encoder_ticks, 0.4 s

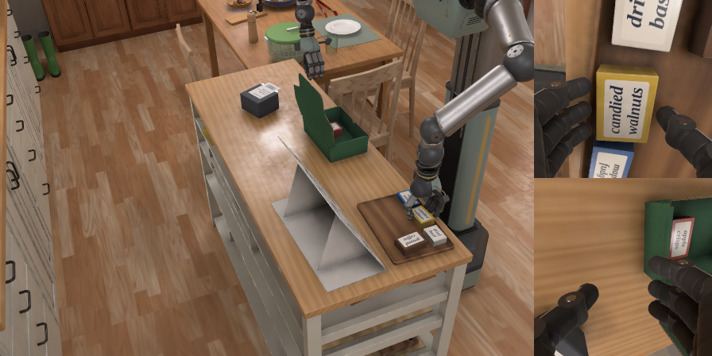R joints 93 63 -113 112 -52 6 45, 476 -241 169, 6 38 -92, -4 93 38, 44, tips 0 -31 145, 23 30 147, 0 30 147, -23 30 147. L joints 81 69 -120 88 -52 -2 -69, 437 501 36, 0 0 -100, 100 4 0, 58, tips 0 39 145, 23 -36 147, 0 -36 147, -23 -36 147. Torso joints 925. Base. Camera 1268 1581 1259, -23 -74 -63, -93 35 -7
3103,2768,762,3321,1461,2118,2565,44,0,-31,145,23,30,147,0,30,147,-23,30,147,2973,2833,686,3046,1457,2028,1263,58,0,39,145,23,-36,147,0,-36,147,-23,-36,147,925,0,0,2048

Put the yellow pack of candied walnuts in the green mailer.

3103,2768,762,3321,1461,2118,2565,45,0,-31,145,23,30,147,0,30,147,-23,30,147,2974,2834,687,3048,1456,2027,1264,32,0,32,145,23,-30,147,0,-30,147,-23,-30,147,925,0,0,2048
